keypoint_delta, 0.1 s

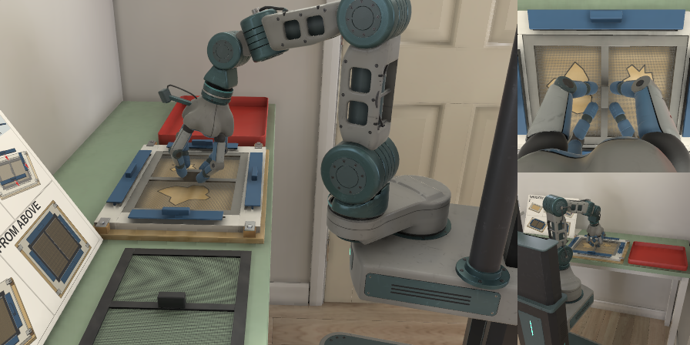R -134 454 1004, -31 95 0, 69 22 68, 36, tips 0 -27 157, 28 0 157, 0 28 157, -28 0 157. Base. Camera 487, 0 42 91, 100 -1 0

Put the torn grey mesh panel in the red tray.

R500504500505502504495499495t500504500i496500500m500496500r504500500 B500500500
